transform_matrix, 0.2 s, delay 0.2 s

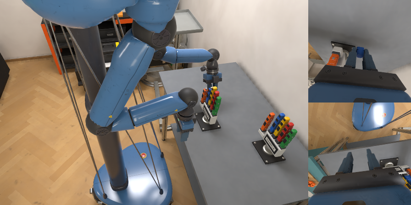R 210 -205 988, 0 0 -100, 0 100 0, 43. L 506 107 886, 2 -41 -91, 100 4 0, 22. Base. Camera -36 -731 1770, 15 68 -72, 98 -22 1
right matrix: -1.000 -0.003 0.001 0.210 -0.003 1.000 -0.001 -0.205 -0.001 -0.001 -1.000 0.988; gripper: 0.043
left matrix: -0.037 0.999 0.018 0.506 0.913 0.041 -0.406 0.107 -0.406 0.002 -0.914 0.886; gripper: 0.022
base: 0.000 0.000 0.000

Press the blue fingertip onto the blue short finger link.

left matrix: -0.021 1.000 0.011 0.490 0.913 0.023 -0.406 0.093 -0.406 0.002 -0.914 0.952; gripper: 0.000
